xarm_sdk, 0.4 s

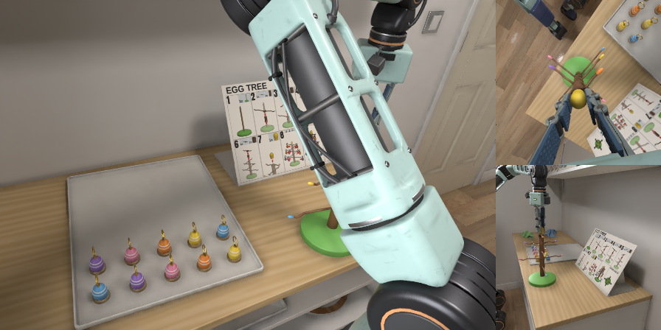R 413 -257 1074, 0 0 -100, 61 79 0, 28. Base. Camera -60 279 1424, 72 -41 -57, -45 -89 7
arm.set_servo_cartesian([412.8, -256.6, 1073.7, -179.9, 0.1, 142.3])
arm.set_gripper_position(171)
base.move(0.0, 0.0, 0.0)

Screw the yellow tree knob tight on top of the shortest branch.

arm.set_servo_cartesian([412.7, -256.8, 1070.7, -179.9, 0.1, 136.7])
arm.set_gripper_position(106)
base.move(-0.1, 0.0, 0.0)
